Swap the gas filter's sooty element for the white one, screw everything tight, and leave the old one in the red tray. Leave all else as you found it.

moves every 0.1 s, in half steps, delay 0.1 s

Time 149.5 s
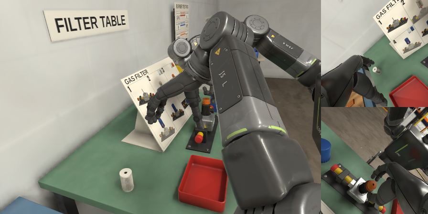C525 R539574429501600501595499470039t514519624i524573625m506574625r490540566l479539559e588517452 L506556355499600500589501455096t515512623i521394624m504394625r487393622l472396602e529547274

R506498501500616500500e561516582
R504498502498616501500e579516586
R504496502500616503500e587510578
R503496500500616503500
R504498499500616503500e594498553
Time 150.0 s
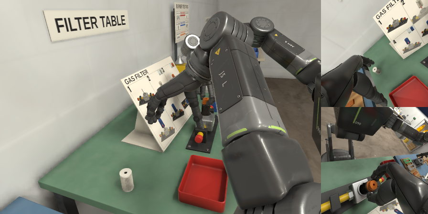C525 R541574430502600500515500401039t514519624i524573625m506574625r490540566l479539559e609519472 L506556355499600500589501455096t515512623i521394624m504394625r487393622l472396602e529547274

R502496499500616503500e592494540
R502496499500614503500
R502496499500582503500
R503496498501538504500
hold
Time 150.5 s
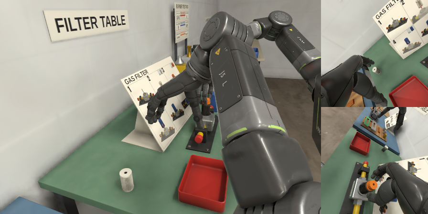C525 R543574429502600498436500423039t514519624i524573625m506574625r490540566l479539559e625513476 L506556355499600500589501455096t515512623i521394624m504394625r487393622l472396602e529548274

hold
hold
Rt501504500i499497500m500496500
Rt501505500i499496500m500495500e497510507
R503498498i500496500m500495500
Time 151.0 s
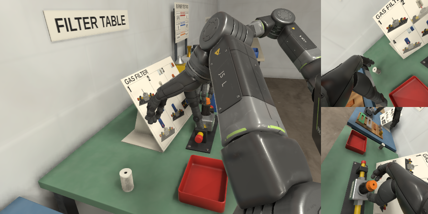C525 R543574429500600499433499426038t515520624i524573625m506573625r490540566l479539559e626513475 L506556355499600500589501455096t515512623i521394624m504394625r487393622l472396602e529548274

R502500499500498500500t500504500i500496500m500495500e495516511
Rt500504500i500496500m500495500
R502498499500496500500t500504500i500496500m500495500
R502498499500494500500t500504500i500496500m500495500
R502498499500488500500t500499500i500496500m500495500
